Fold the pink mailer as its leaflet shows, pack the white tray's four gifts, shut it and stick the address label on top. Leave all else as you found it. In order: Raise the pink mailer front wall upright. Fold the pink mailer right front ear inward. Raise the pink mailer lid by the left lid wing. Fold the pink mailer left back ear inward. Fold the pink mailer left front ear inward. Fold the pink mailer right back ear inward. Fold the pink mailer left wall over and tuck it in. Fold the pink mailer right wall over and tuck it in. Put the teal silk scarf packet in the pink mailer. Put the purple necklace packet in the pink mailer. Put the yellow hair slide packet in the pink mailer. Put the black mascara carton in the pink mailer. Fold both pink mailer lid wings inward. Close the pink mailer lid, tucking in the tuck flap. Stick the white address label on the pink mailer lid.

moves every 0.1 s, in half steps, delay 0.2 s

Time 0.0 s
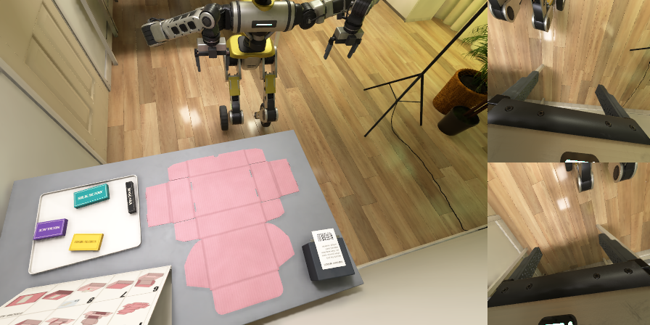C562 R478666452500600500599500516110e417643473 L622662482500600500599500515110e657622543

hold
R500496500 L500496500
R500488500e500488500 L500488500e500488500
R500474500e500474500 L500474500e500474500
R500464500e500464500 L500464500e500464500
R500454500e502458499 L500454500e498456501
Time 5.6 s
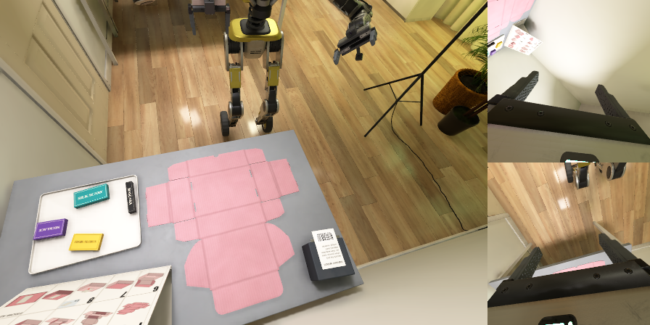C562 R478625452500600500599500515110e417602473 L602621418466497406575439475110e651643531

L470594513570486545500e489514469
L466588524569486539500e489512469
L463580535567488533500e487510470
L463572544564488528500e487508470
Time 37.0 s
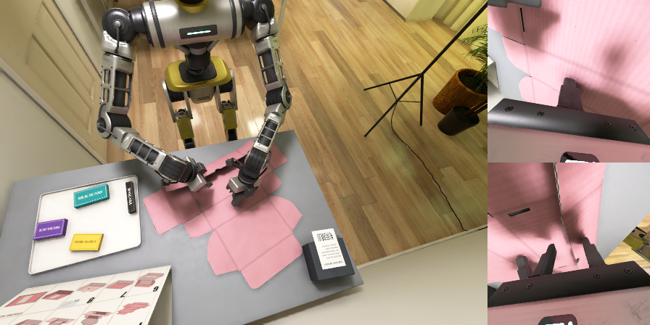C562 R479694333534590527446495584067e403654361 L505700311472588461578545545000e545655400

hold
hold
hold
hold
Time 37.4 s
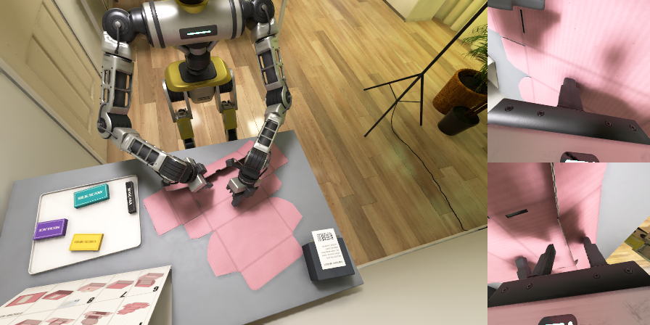C562 R479694334534590527446495584054e403654361 L505700311472588461578544545000e545655400

R508528486489502497506
hold
hold
R510528485490504494500
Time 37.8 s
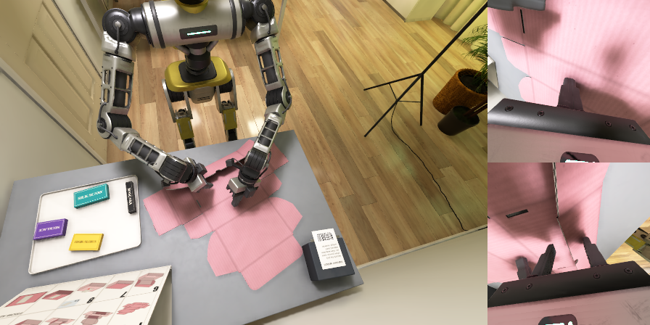C562 R479694334533590527446495584053e403654361 L505700311472588461578544545000e545655400

hold
R508526486
hold
hold
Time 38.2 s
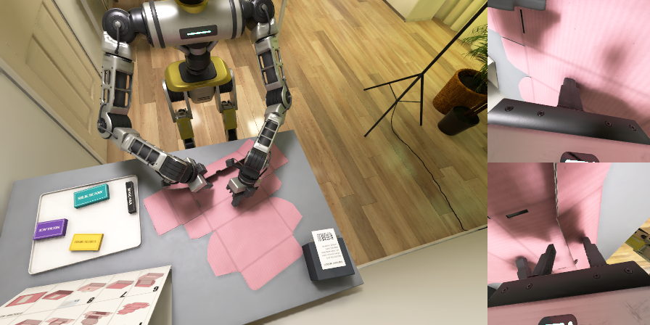C562 R479694333533590527446495584053e403654361 L505700311472588461578544545000e545655400

hold
hold
hold
hold
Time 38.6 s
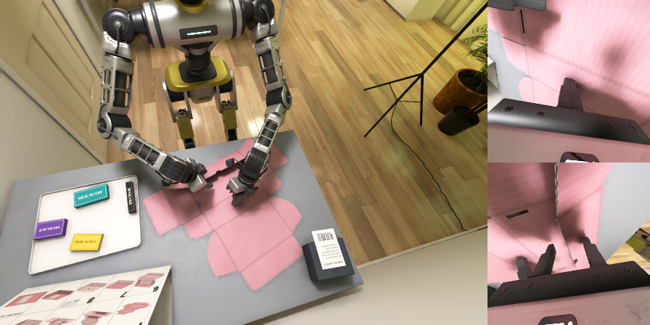C562 R479694333534590526446496584053e403654361 L505700311472588461578544545000e545655400

hold
hold
hold
hold
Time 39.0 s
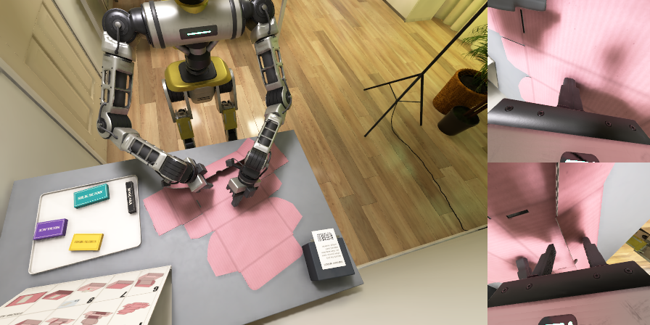C562 R479695333534590526446496584052e403654361 L505700311472588461578544545000e545655400

hold
hold
hold
hold
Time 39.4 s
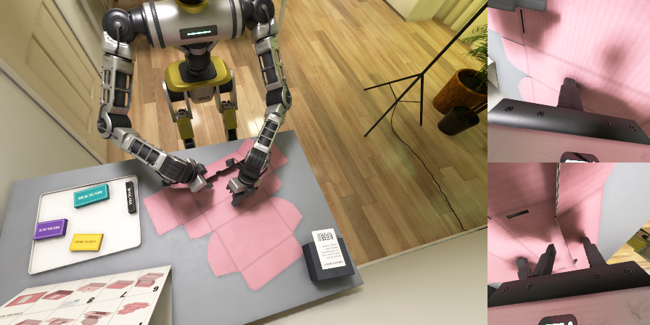C562 R479695333534590526446496584052e403654361 L505700311472588461578544545000e545655400

hold
hold
hold
hold
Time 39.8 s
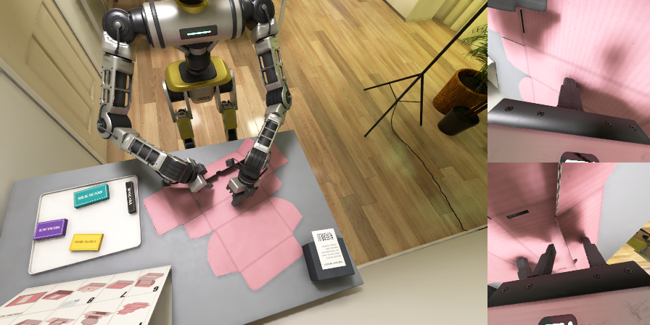C562 R479695333534590526446496584052e403654361 L505700311472588461578544545000e545655400

hold
R507522489
hold
hold
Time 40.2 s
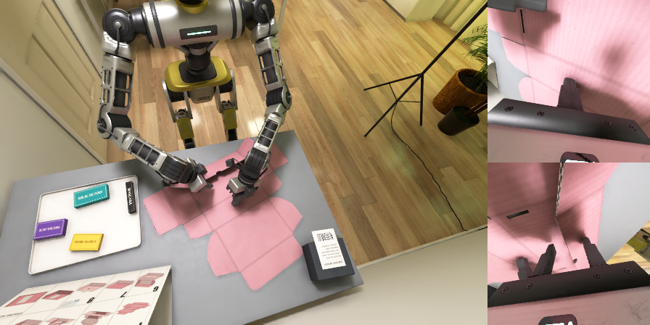C562 R479695333534590526446496584052e403655361 L505700311472588461578544545000e545655400

hold
hold
hold
hold
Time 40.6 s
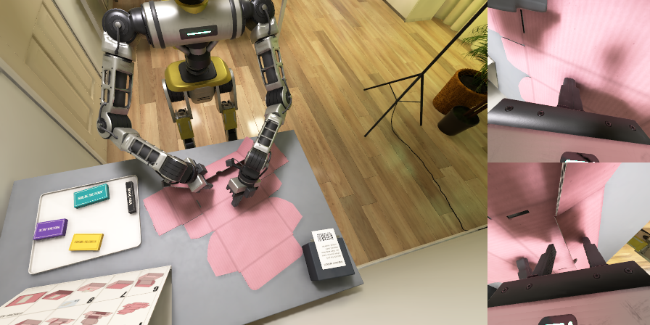C562 R479695333534591526446496584052e403655361 L505700311472588461578544545000e545655400

hold
hold
hold
hold
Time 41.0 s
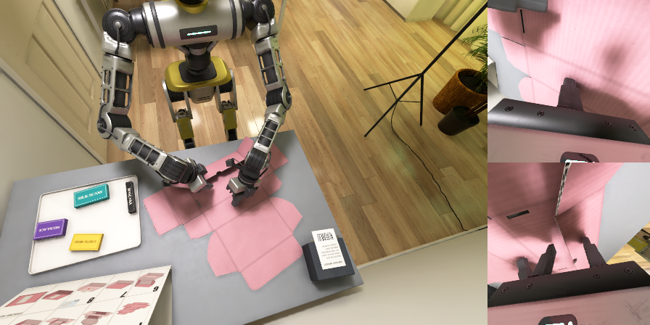C562 R479695333534591525446496584052e403655361 L505700311472588461578544545000e545655400

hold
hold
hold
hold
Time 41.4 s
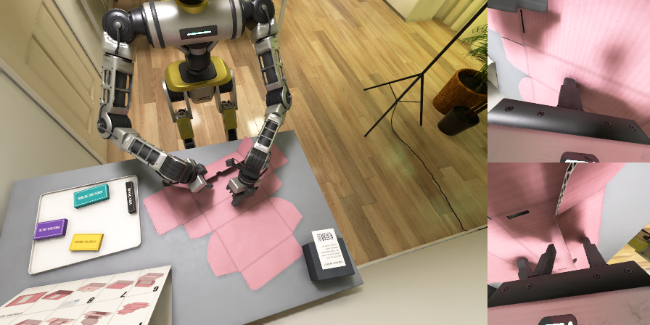C562 R479695333534591525446497584052e403655361 L505700311472588462578544545000e545655400

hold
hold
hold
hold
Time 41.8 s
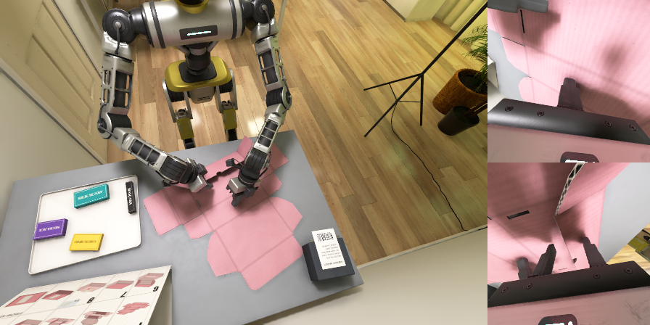C562 R479695333534591525447497584052e403655361 L505700311472588462578544545000e545655400

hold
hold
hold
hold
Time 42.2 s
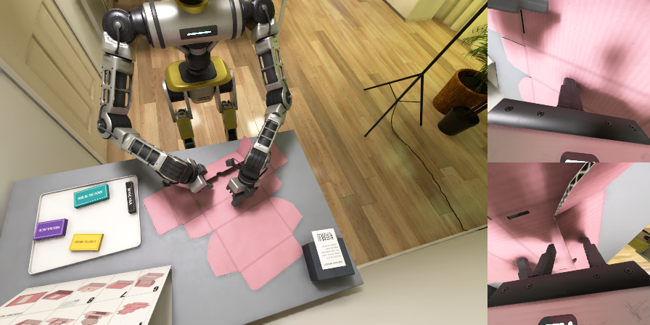C562 R479695333534591525447497584052e403655361 L505700311472588462578544545000e545655400

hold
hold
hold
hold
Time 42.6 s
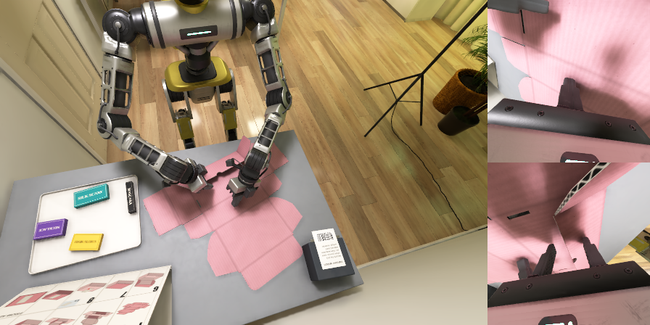C562 R479696333534591525447497584051e403655361 L505700311472588462578544545000e545655400

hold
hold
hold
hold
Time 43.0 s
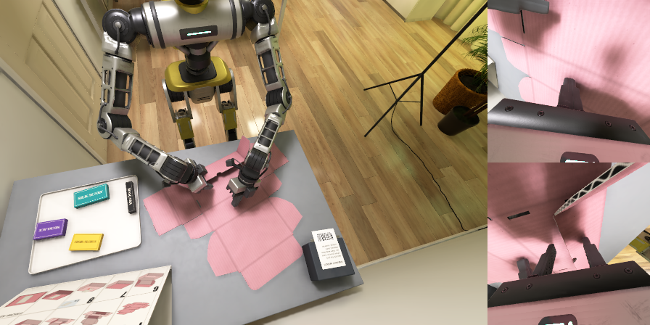C562 R479696333534591525447497585051e403655361 L505700311472588462578544545000e545655400

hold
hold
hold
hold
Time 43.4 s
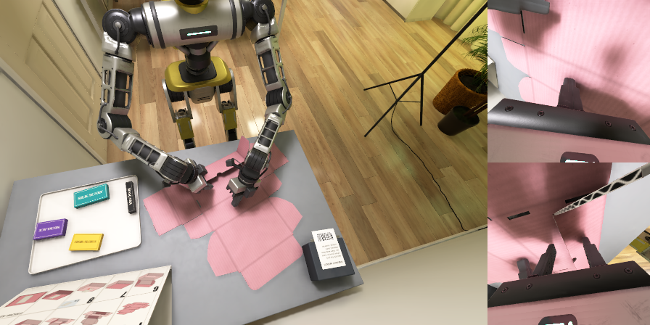C562 R479696333534591524447497585051e403655361 L505700311472588462578544545000e545655400

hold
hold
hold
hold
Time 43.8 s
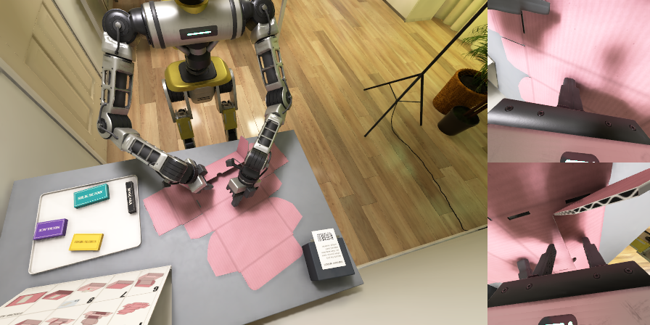C562 R479696333534591524447498585051e403655361 L505700311472588462578544545000e545655400

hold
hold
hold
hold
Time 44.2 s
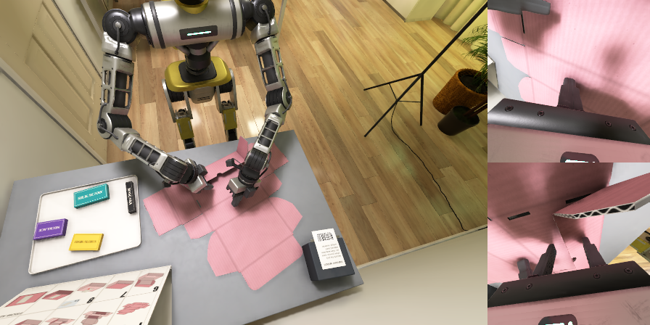C562 R479696333535591524447498585051e403655361 L505700311472588462578544545000e545655400

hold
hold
R501486502503498501504
R494464510506496503490
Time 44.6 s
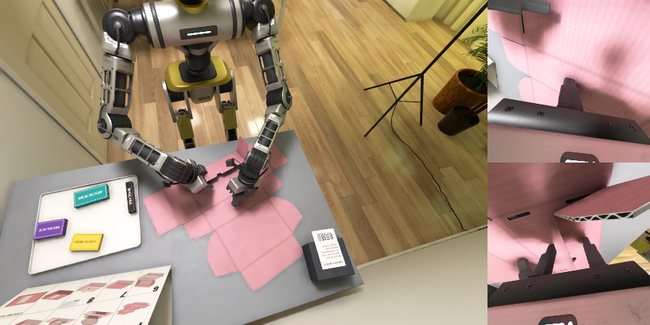C562 R479696333535591524447498585051e403655362 L505700311472588462578544545000e545655400

R486458524500498500500
R477464536490500494500
R469472543488500491500
R469474543488500491500
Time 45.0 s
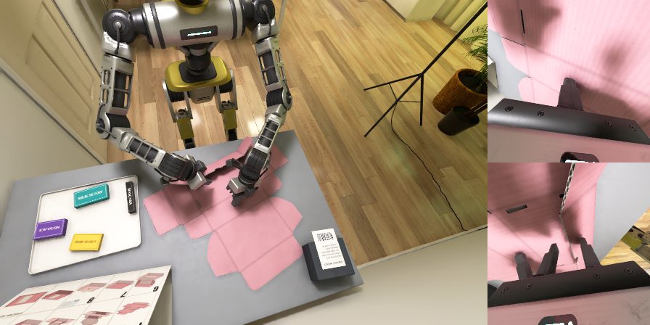C562 R477689336534591525445497584041e398654362 L505700311471588462578545545000e545655400

R474466536492498493500
R482460524496498498503
R489474513500500500500
hold
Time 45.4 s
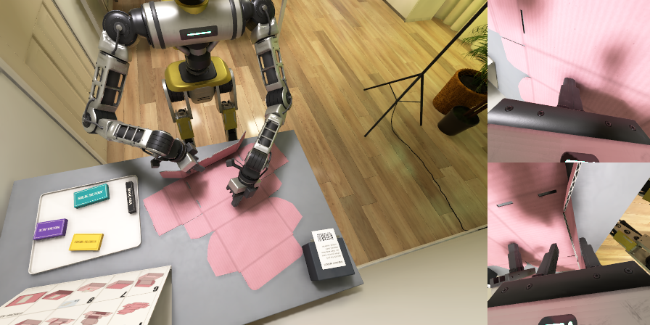C562 R471681345539591518445507583041e388653366 L505700311472588462578544545000e545655400

R500502500502500499496
hold
R501502497
hold
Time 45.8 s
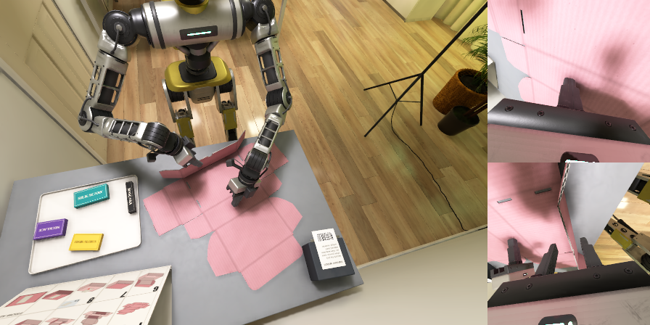C562 R470679346539590518445507583040e387653366 L505700311472588462578544545000e545655400

hold
hold
R499490498 L497500506
R492480498501500502480 L496480514504500500500
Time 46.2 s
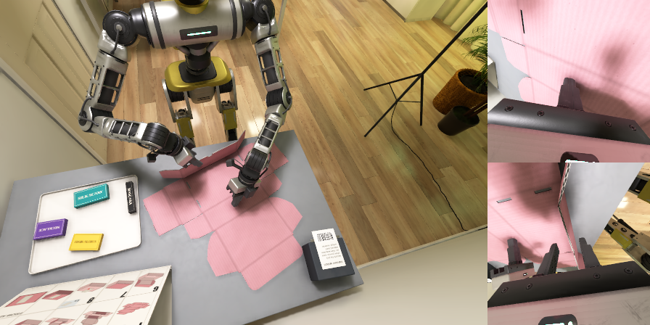C562 R470679346539590518445507583040e387653366 L505700311472588462578544545000e545655400

R462486494508506509500 L495478547506500503500
R430500490517514518469 L493488585510500506500
R413508485519518521500 L494498605511502507500e544528560
R412512488518516520500e449468508 L493500601511502507500e541522559
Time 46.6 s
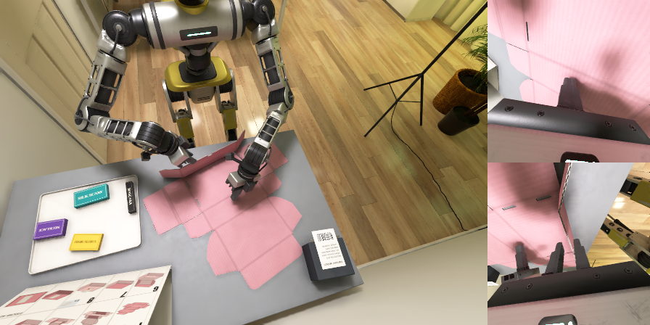C562 R462677345534592522450498586000e384650365 L504697321470589467577543547000e549657405

R422520508511510512500e439468522 L495512563
R437532527 L497522523504500502500
R464548525 L499526505
R489558504 L500524500
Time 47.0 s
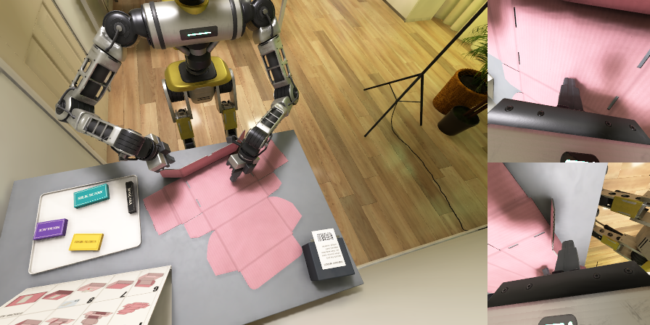C562 R445681346527592527458486589000e371645370 L503699335466590471575544549000e555661414

R497544463495502496500 L500516500
R499524427488504491500
R506512414484508488500
R518510418483512491500
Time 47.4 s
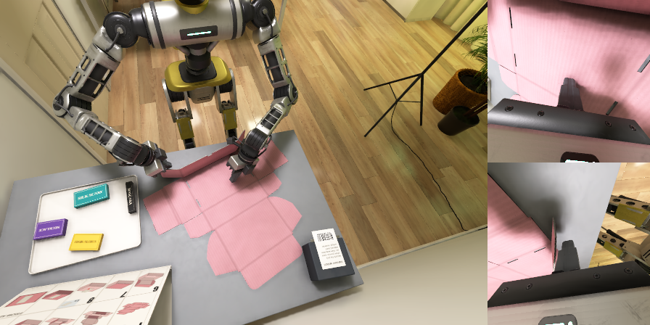C562 R443690339531592523458491590000e371646372 L503700335466589471575544549000e554662415

R540506433481514495500
R561502453483518498500
R579498480488522503500
R594492506491522505500
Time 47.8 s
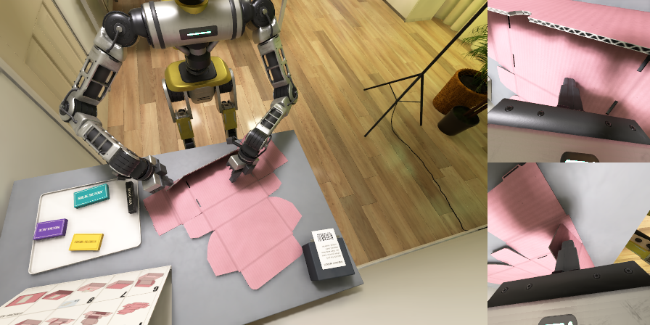C562 R449692325534594508468503595000e377649369 L503700335466589471575544549000e554661414

R602492533495520503500
R599496556497516499500 L485524506
R578504571501512497500
R563508572503508494500 L475522501
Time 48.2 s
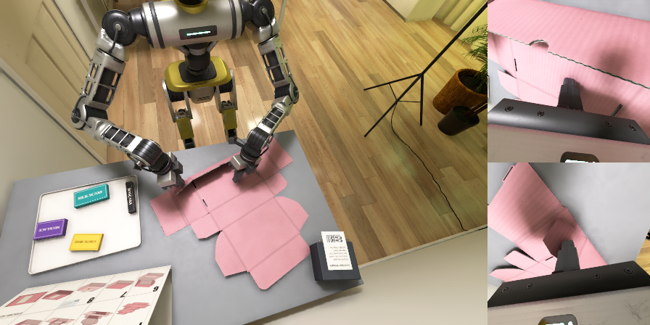C562 R460690329524597497486507599000e386651365 L506699335469591471576542550000e556661415

R549512553507502492500
R512506514
R499500503 L492514502
L491514501
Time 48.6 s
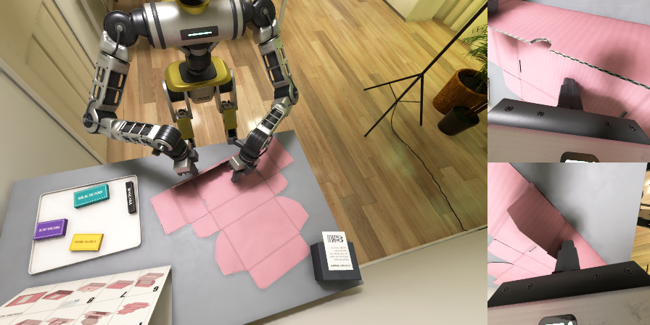C562 R468690339526597497490506599000e389655367 L504700335467590471575544549000e555661414

hold
L494514501
R502502499 L498514504
R495502507
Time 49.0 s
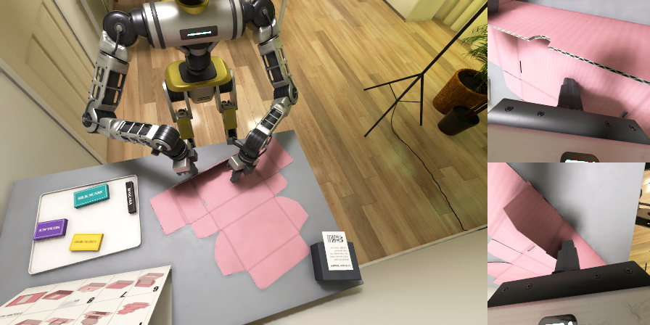C562 R468690339526596497490505599000e389655367 L503700335467590471575544549000e554661414

R483502523
R473500534
R472500535
R473500529 L499504505501508497514
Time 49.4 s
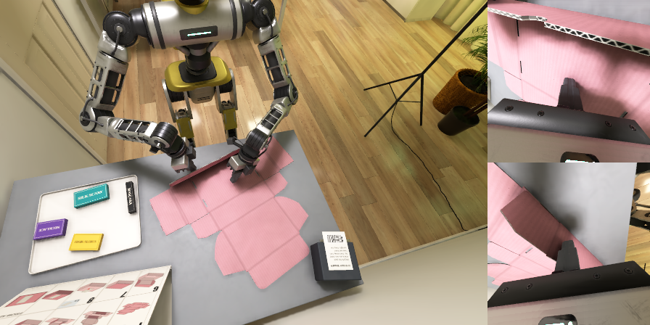C562 R465690343526596497490505599000e384655369 L503700335466589471575544549000e554662414

R475500521 L503486510496522493507
R479498516 L512472514491530489504
R482496517 L513456511486534492500
R482498517502498499500 L511458515488534491505
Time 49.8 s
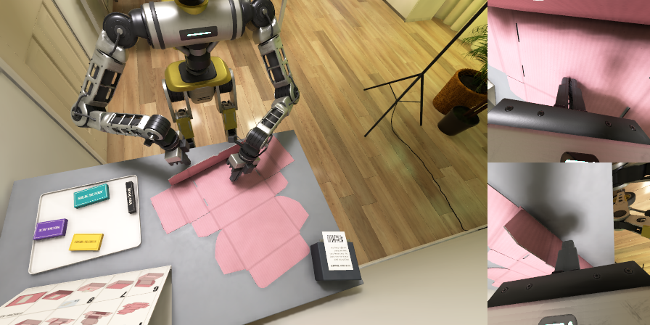C562 R459690349526596497490505599000e378654373 L504697337466590472583542536009e557660414

R480500518503496498500 L503464517490534490500
R481500520508496498500 L497470518490534490506
R483502523511494496500 L497474518490532490500
R483502523511492496500 L496478521490532490506
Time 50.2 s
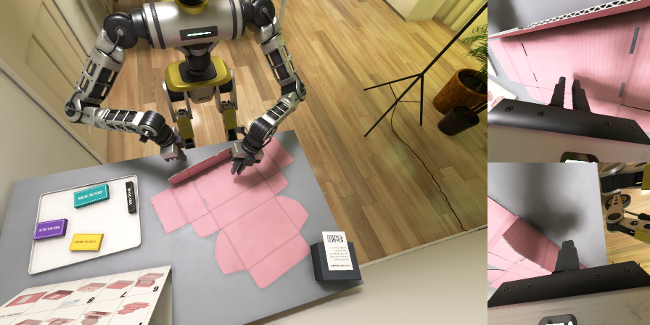C562 R455690353528596501488502599000e373652375 L505688340466590473592538509020e562656414

R483502523511492496500 L494478522488532491500
R483502523512492497500 L492478523488534491507
R484502525512492497500 L492476523490534490500
R483502523511494496500 L494476522490532490505
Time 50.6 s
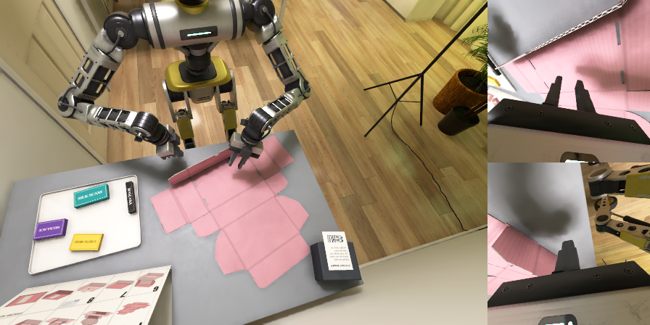C562 R451690358530595511482494598000e368649378 L504683345466590473594530482033e565653414

R484502521511494496500 L494478522490532490500
R488502516510494497500 L492484523490534490504
R495500507 L490492522488532491500
L487496521488532491504
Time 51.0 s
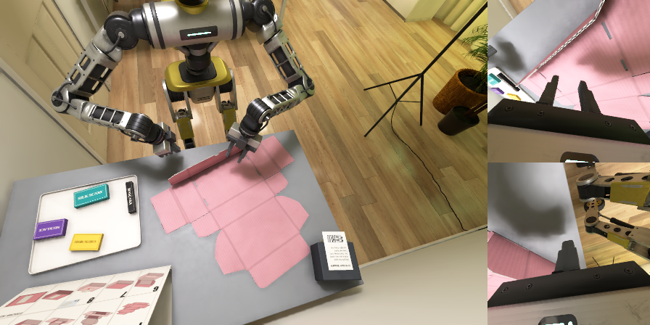C562 R448690363532592521477487596000e365647380 L502679350467591474588520457042e568650414

L486498520488532491500
L486498520488532491504
L487500521490532490500
L487500521490534490504
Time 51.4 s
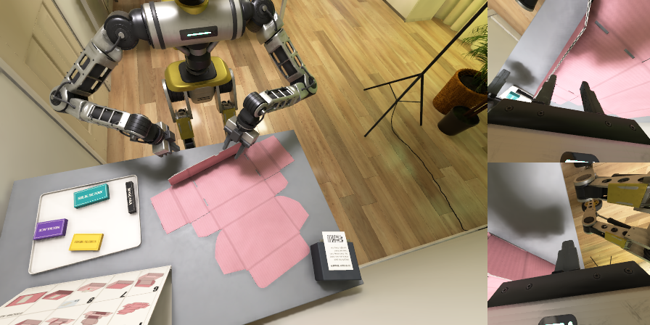C562 R448690363532592521477486596000e364647380 L499678355467591474575509435050e570649415

L487500521488534491500
L490510519490526494500
L493532516495516496500
L494550510496508498497
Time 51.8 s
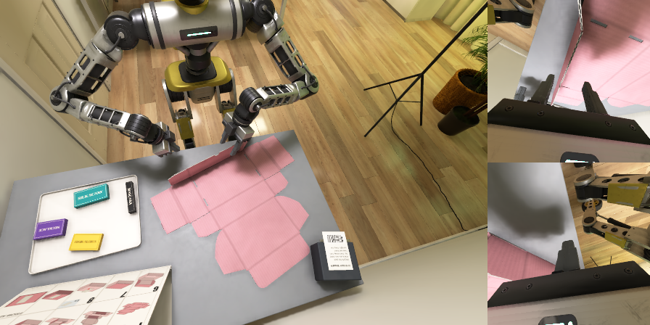C562 R448690363532592521477486596000e364647380 L497679359467591474558498419054e571648415

L497560506
L496560500500500500482
L493556495
L490540494
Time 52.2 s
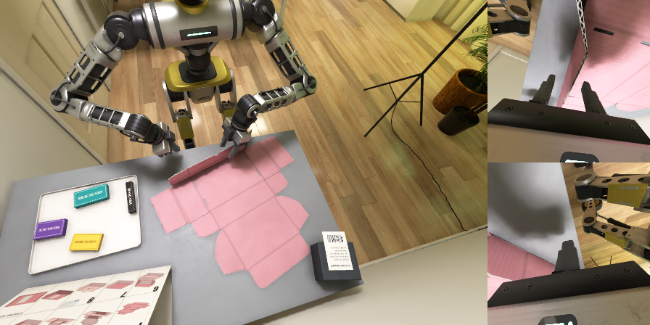C562 R448690363532592521477486596000e364647380 L496691361467591474555496416033e570653419

L494518497
L500504500
hold
L500500500500500500480
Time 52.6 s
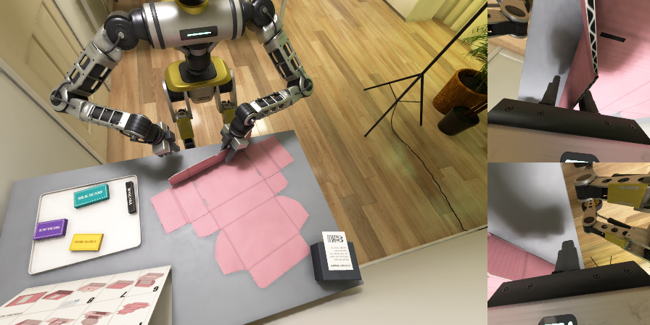C562 R448690363532592521477486596000e364647380 L494696360467591474555496417033e568654420

hold
hold
hold
L500498500500500500495
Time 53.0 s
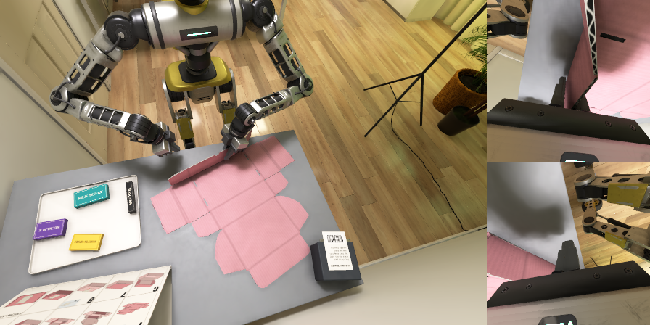C562 R448690363532592521477486596000e364647380 L494696360467591474555496416013e568654420

hold
hold
hold
L500500500500500500493
hold
